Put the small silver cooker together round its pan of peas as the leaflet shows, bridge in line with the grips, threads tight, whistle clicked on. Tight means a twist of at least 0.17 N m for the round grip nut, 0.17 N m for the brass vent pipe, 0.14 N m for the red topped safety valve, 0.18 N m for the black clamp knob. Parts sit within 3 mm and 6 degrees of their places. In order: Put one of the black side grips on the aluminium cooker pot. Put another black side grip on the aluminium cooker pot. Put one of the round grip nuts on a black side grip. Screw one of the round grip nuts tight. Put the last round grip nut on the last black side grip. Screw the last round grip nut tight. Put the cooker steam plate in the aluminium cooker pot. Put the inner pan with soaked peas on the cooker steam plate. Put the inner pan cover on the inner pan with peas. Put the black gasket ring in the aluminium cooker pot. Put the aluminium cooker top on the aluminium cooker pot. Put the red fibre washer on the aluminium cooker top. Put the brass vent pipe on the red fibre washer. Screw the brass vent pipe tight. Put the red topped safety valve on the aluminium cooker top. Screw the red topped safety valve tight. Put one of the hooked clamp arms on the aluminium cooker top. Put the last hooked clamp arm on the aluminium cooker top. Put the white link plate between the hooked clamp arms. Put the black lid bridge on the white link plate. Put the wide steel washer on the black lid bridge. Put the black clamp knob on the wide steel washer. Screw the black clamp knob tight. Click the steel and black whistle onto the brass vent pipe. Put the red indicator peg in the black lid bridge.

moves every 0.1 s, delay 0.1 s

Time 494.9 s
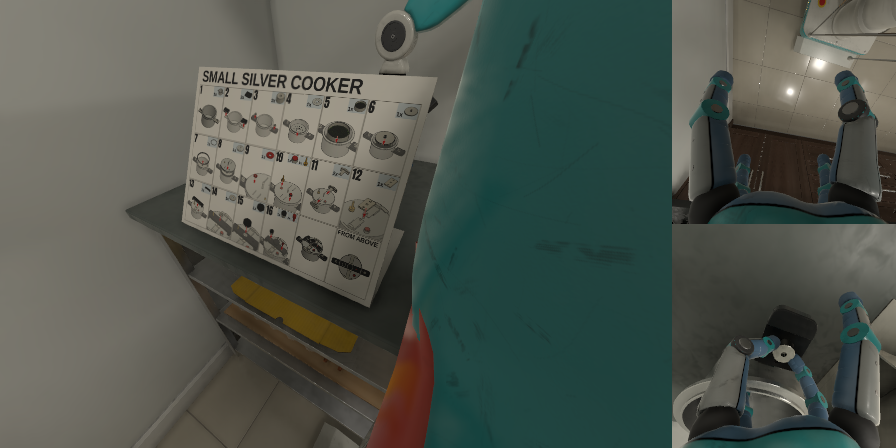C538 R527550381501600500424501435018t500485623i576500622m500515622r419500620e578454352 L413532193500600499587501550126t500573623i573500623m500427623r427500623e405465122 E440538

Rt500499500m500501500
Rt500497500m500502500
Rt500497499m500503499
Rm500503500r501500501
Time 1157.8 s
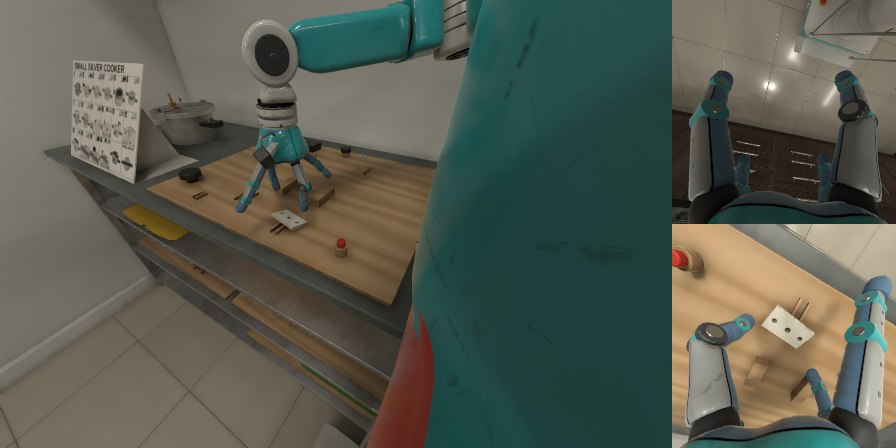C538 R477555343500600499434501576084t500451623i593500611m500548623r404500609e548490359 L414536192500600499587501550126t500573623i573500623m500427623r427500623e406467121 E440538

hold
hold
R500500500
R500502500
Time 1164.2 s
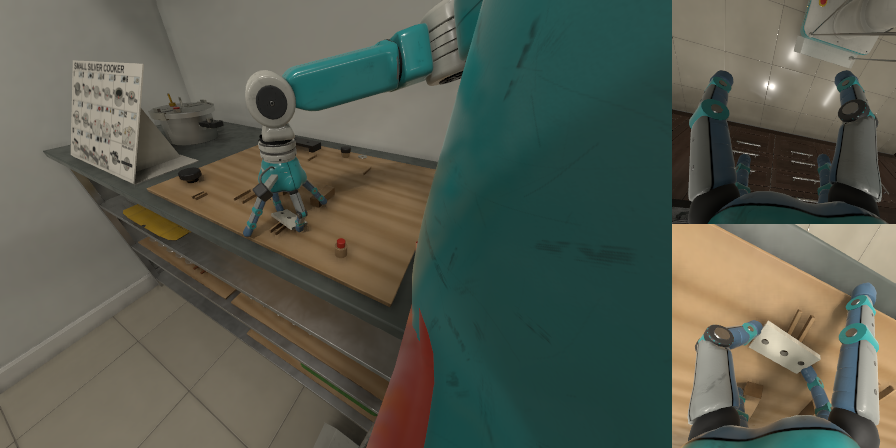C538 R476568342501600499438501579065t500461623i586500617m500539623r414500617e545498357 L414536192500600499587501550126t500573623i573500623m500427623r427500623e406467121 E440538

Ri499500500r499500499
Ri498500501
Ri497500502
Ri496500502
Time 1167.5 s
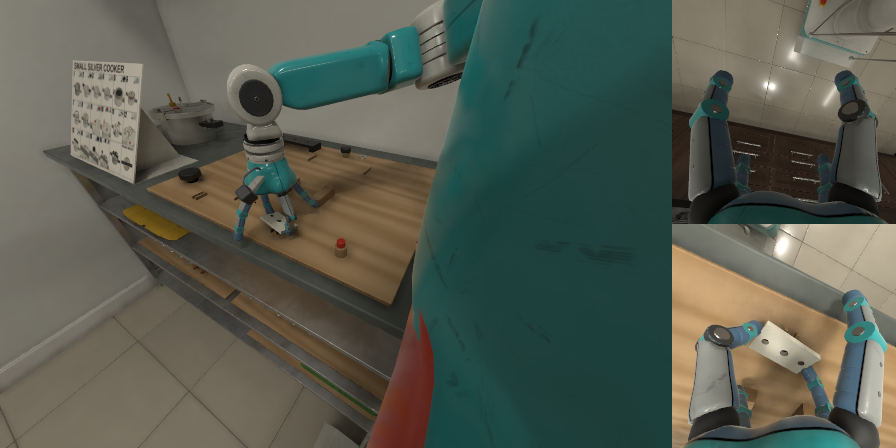C538 R472566337500600498438501579065t500461623i579500620m500539623r416500618e541499356 L414536192500600499587501550126t500573623i573500623m500427623r427500623e406467121 E440538

R500500499
hold
hold
R501499500
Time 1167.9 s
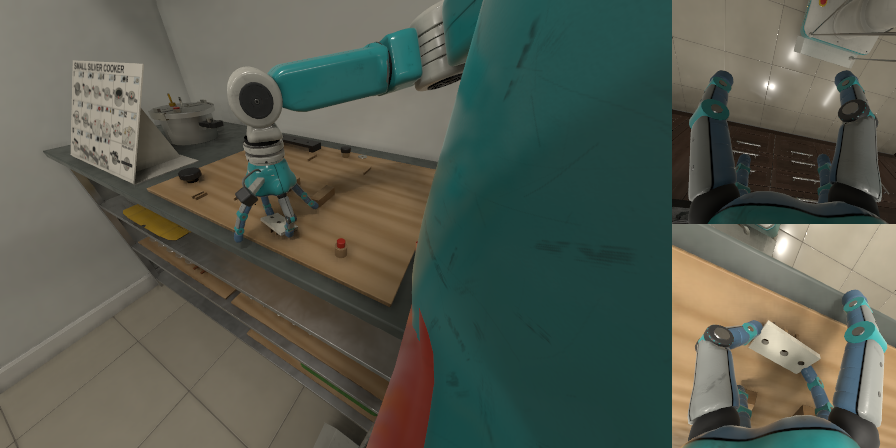C538 R472566337501600498438502579065t500461623i579500620m500539623r416500618e541500356 L414536192500600499587501550126t500573623i573500623m500427623r427500623e406467121 E440538

hold
R501500500
hold
R500500499
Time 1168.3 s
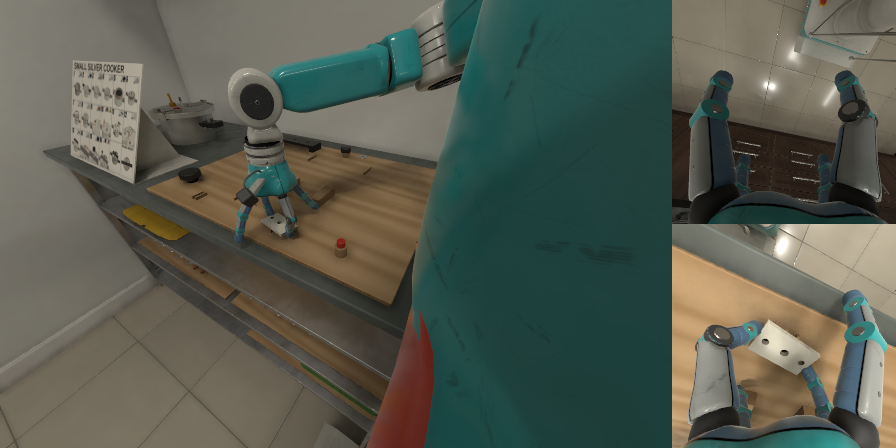C538 R472567337500600499438501579065t500461623i579500620m500539623r416500618e541500356 L414536192500600499587501550126t500573623i573500623m500427623r427500623e406467121 E440538

R501500499
R501500500
R501500500
hold
hold
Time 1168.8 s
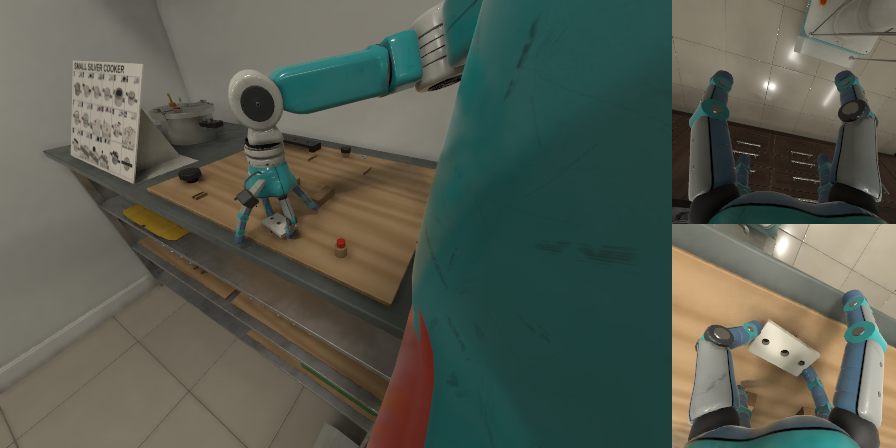C538 R472567337500600499438501579065t500461623i579500620m500539623r416500618e541500356 L414536192500600499587501550126t500573623i573500623m500427623r427500623e406467121 E440538

hold
R500501499
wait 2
R500499500
R501499500
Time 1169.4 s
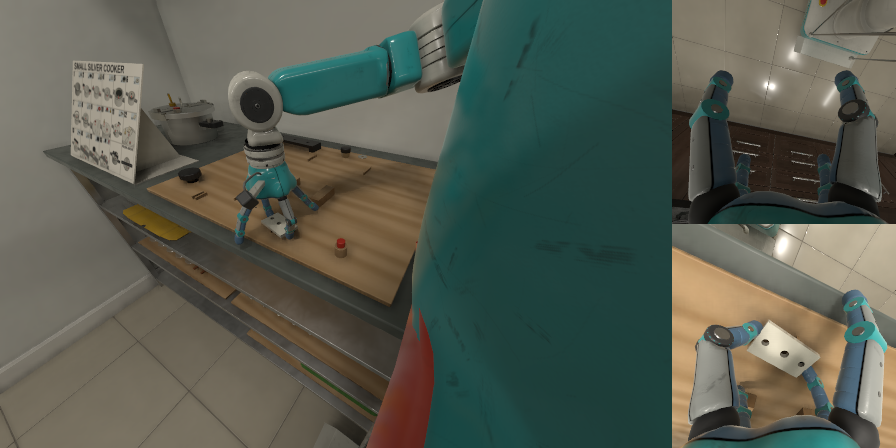C538 R472567337500600499438501579065t500461623i579500620m500539623r416500618e541500356 L414536192500600499587501550126t500573623i573500623m500427623r427500623e406467121 E440538

hold
hold
hold
hold
hold
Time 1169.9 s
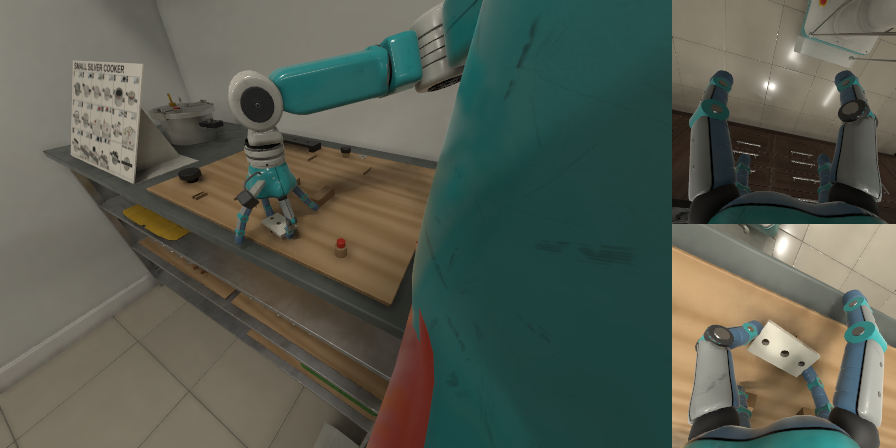C538 R472567337500600499438501579065t500461623i579500620m500539623r416500618e541500356 L414536192500600499587501550126t500573623i573500623m500427623r427500623e406467121 E440538

hold
hold
hold
hold
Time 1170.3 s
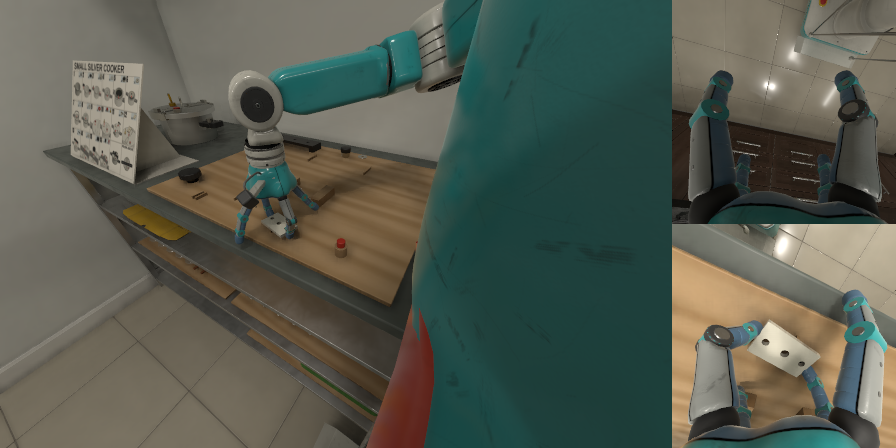C538 R472567337500600499438501579065t500461623i579500620m500539623r416500618e541500356 L414536192500600499587501550126t500573623i573500623m500427623r427500623e406467121 E440538

Rt500509498m500489499
Rt500511498i499500501m500487498r499500499
Ri498500501m500486498
hold
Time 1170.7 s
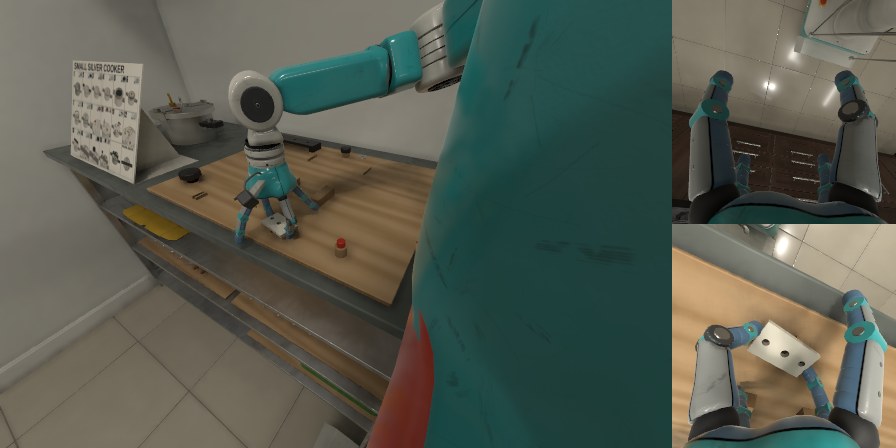C538 R472567337500600499438501579064t500461623i579500620m500539623r416500618e541500356 L414536192500600499587501550126t500573623i573500623m500427623r427500623e406467121 E440538

Ri498500501r498500499
Ri498500501
hold
hold
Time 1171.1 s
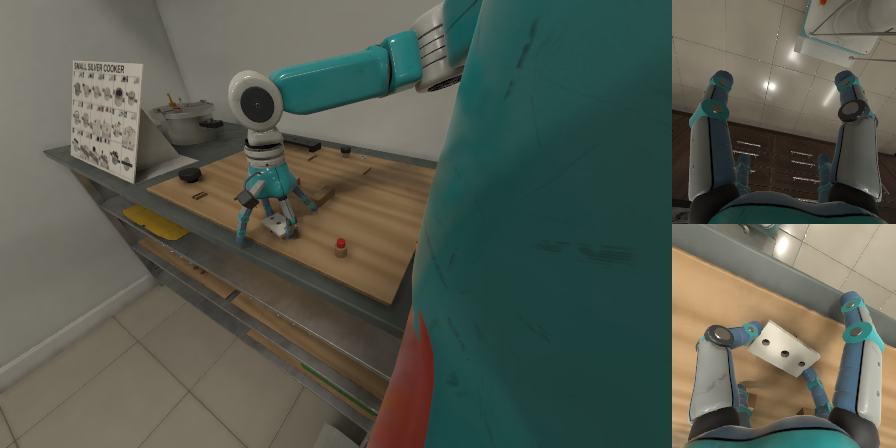C538 R472567337500600499438501579064t500462623i576500621m500539623r417500619e541500356 L414536192500600499587501550126t500573623i573500623m500427623r427500623e406467121 E440538

hold
hold
hold
hold
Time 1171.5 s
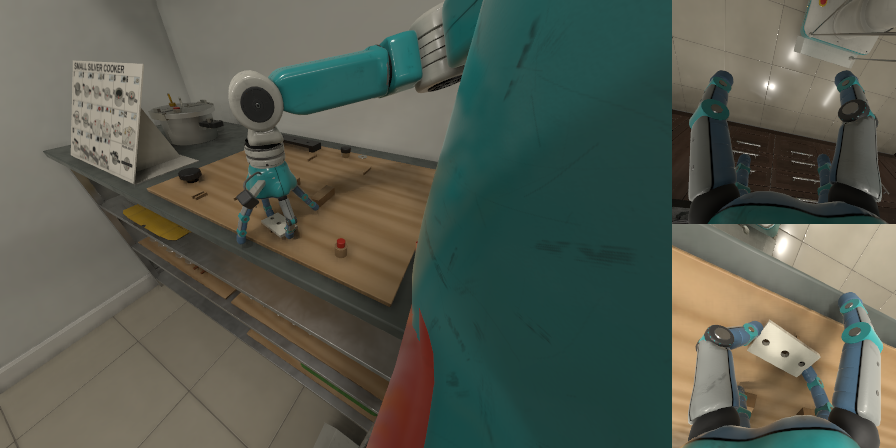C538 R472567337500600499438501579064t500462623i576500622m500539623r415500618e541500356 L414536192500600499587501550126t500573623i573500623m500427623r427500623e406467121 E440538

hold
hold
R500498500
R500497500
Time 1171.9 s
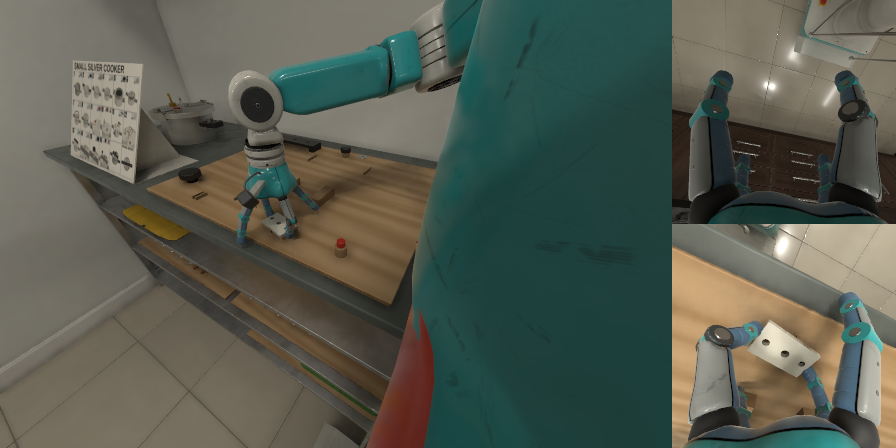C538 R472567337500600499438501579064t500462623i576500622m500539623r415500618e541500356 L414536192500600499587501550126t500573623i573500623m500427623r427500623e406467121 E440538

R501495500
R501494500
R501493500
R501492500
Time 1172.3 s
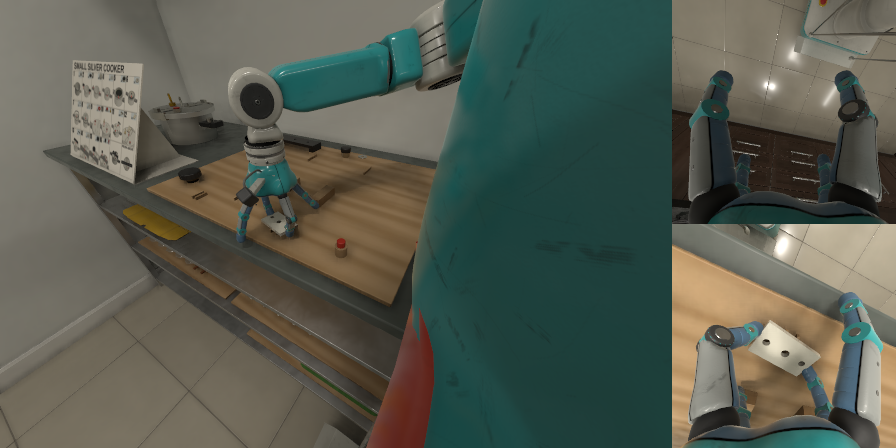C538 R472566337500600498438501579064t500462623i576500622m500539623r415500618e541500356 L414536192500600499587501550126t500573623i573500623m500427623r427500623e406467121 E440538

R501492501
R501492501
R501493501
R501493501
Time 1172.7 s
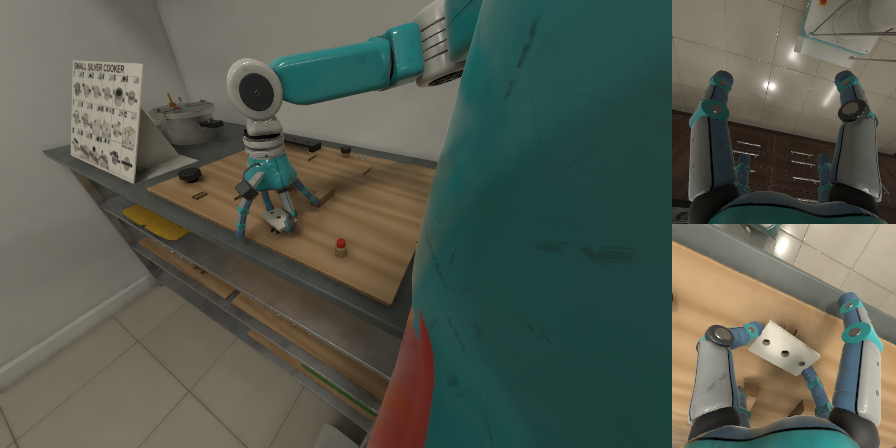C538 R473564337500600499438501579064t500462623i576500622m500539623r415500618e541498356 L414536192500600499587501550126t500573623i573500623m500427623r427500623e406467121 E440538

R501493501
R502493501
R502493502
R502493502
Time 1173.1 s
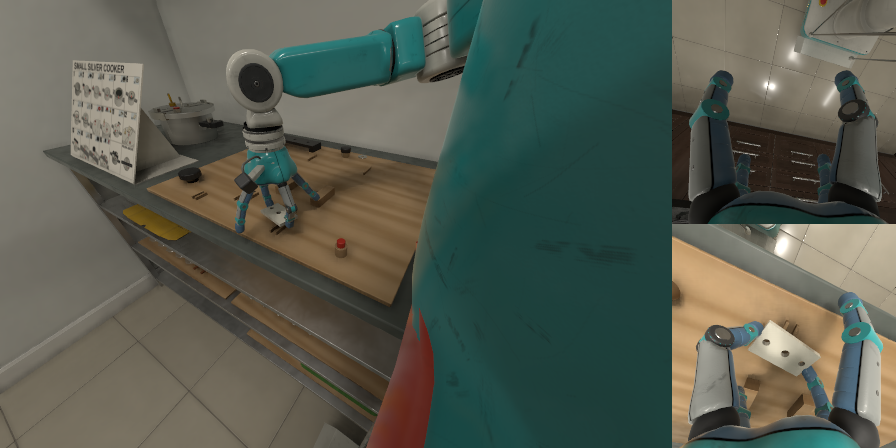C538 R473561338500600499438501579064t500462623i576500622m500539623r415500618e542497357 L414536192500600499587501550126t500573623i573500623m500427623r427500623e406467121 E440538

R502493502
R503493502
R503494502
hold
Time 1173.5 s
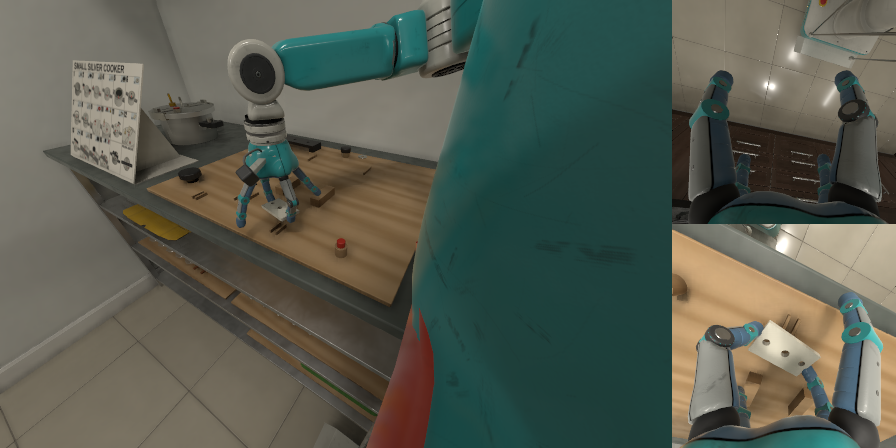C538 R474559339500600499438501579064t500462623i576500622m500539623r415500618e543495357 L414536192500600499587501550126t500573623i573500623m500427623r427500623e406467121 E440538

hold
R500498500
hold
hold
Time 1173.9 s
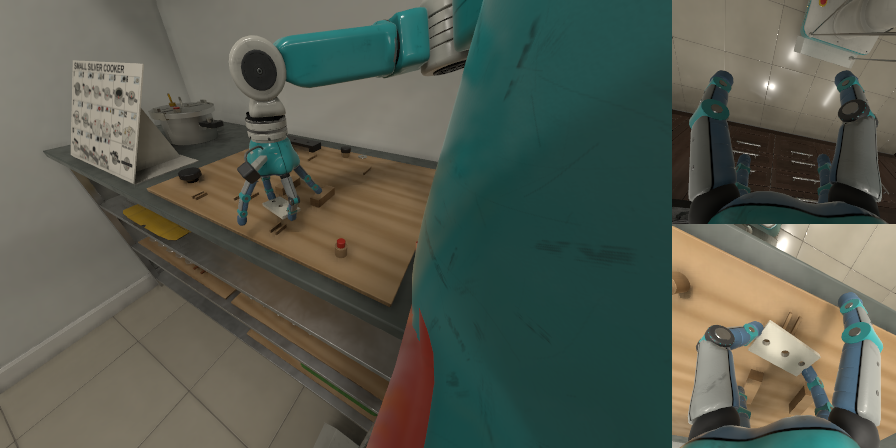C538 R474559339500600499438501579064t500462623i576500622m500539623r415500618e543495358 L414536192500600499587501550126t500573623i573500623m500427623r427500623e406467121 E440538

R502497501
R503495502500499500500
R503493504500498500500
R503492505500497500500
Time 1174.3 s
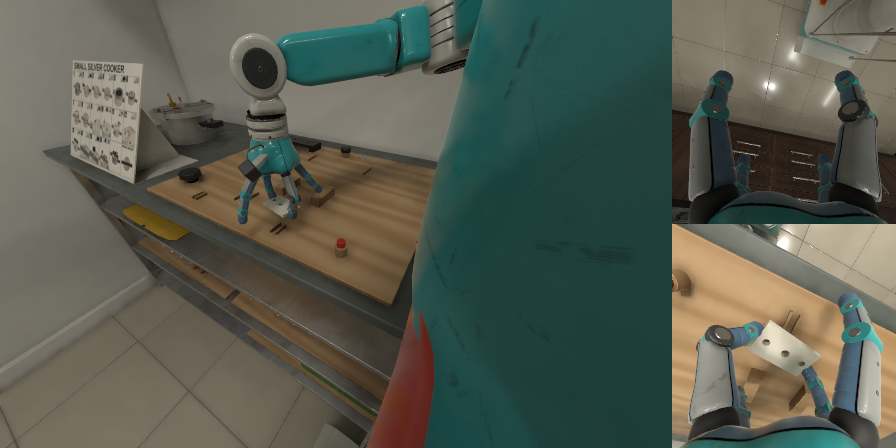C538 R474558340500600498438501578064t500462623i576500622m500539623r415500618e544494358 L414536192500600499587501550126t500573623i573500623m500427623r427500623e406467121 E440538

R505491507500497500500
R506489508500496501500
R507488509500495501500
R506487508500495500500
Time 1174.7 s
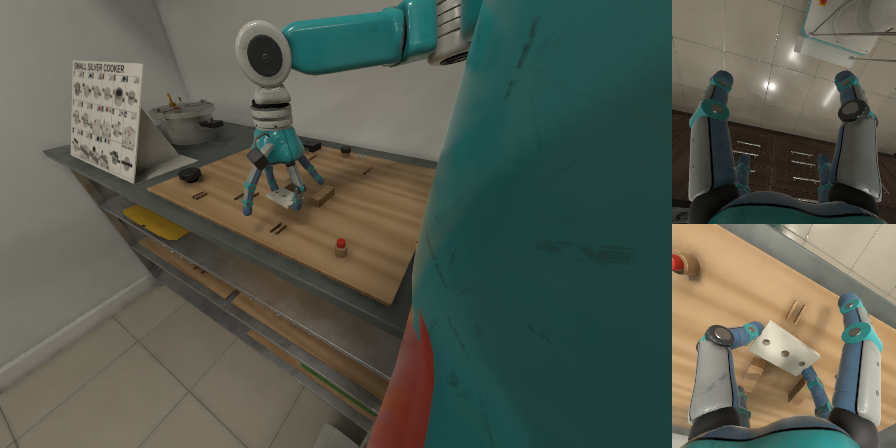C538 R476554343500600498433501574064t500462623i576500622m500539623r415500618e547490359 L414536192500600499587501550126t500573623i573500623m500427623r427500623e406467121 E440538

R506486509501495500500
R506486509501494500500
R506487510500492500500
R507487511500491500500
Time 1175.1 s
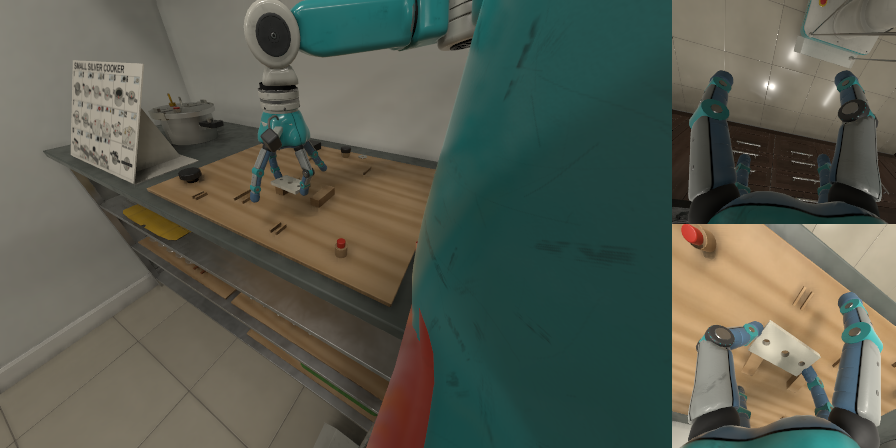C538 R479550347500600499428500569064t500462623i576500622m500539623r415500618e550486360 L414536192500600499587501550126t500573623i573500623m500427623r427500623e406467121 E440538

R507488512500488500500
R508490512500486500500
R507491512500485500500
R507491512500485500500
